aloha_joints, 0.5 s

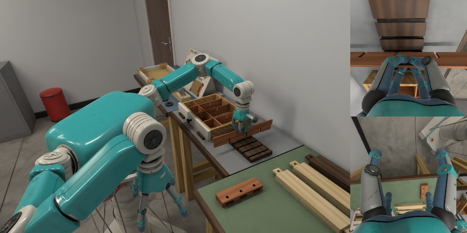R joints 96 64 -50 101 -70 115 155, 428 -247 248, 0 0 -100, 0 100 0, 126, tips 0 -73 123, 72 0 123, 0 72 123, -72 0 123. L joints 103 78 -98 97 -72 79 -49, 489 369 84, 0 0 -100, 10 -99 0, 5, tips 0 9 121, 9 0 123, 0 -9 123, -9 0 122. Torso joints 331. Base. Camera 679 -535 710, -45 74 -50, 88 47 -10
[1.797, 1.358, -1.714, 1.686, -1.258, 1.375, -0.849, 0.04, 0.000, 0.009, 0.121, 0.009, 0.000, 0.123, 0.000, -0.009, 0.123, -0.009, 0.000, 0.122, 1.670, 1.117, -0.868, 1.756, -1.220, 2.009, 2.697, 1.00, 0.000, -0.073, 0.123, 0.072, 0.000, 0.123, 0.000, 0.072, 0.123, -0.072, 0.000, 0.123, 0.331, 0.000, 0.000, 0.000]

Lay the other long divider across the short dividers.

[1.886, 1.466, -1.676, 1.702, -1.211, 1.513, -0.714, 0.00, 0.000, -0.019, 0.097, -0.031, 0.000, 0.080, 0.000, 0.031, 0.080, 0.030, 0.000, 0.082, 1.670, 1.117, -0.868, 1.757, -1.220, 2.009, 2.698, 1.00, 0.000, -0.073, 0.123, 0.072, 0.000, 0.123, 0.000, 0.072, 0.123, -0.072, 0.000, 0.123, 0.331, 0.000, 0.000, 0.000]
